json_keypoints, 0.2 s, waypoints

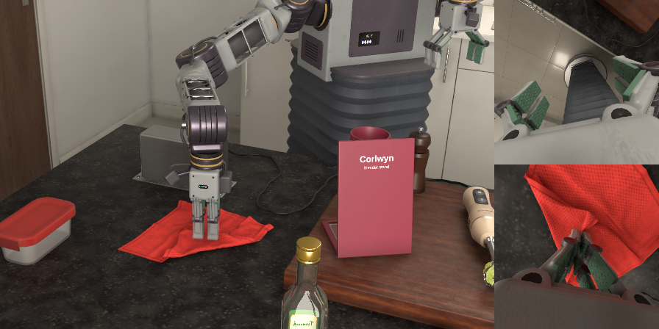R 577 -691 28, 0 -1 -100, -88 47 0, 2. L 430 -6 270, 0 0 -100, 0 -100 0, 112. Camera 1790 -1124 761, -84 36 -41, 39 92 2
{"right": {"points": [577.2, -689.9, 148.4, 586.8, -696.4, 28.5, 567.2, -685.9, 28.4]}, "left": {"points": [430.3, -6.7, 390.0, 430.1, -72.5, 269.9, 430.1, 59.5, 270.2]}}

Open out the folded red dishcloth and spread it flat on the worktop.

{"right": {"points": [584.3, -691.5, 163.2, 592.6, -695.8, 43.2, 574.5, -687.5, 43.3]}, "left": {"points": [430.1, -6.6, 390.0, 430.1, -72.4, 270.0, 430.0, 59.6, 270.1]}}
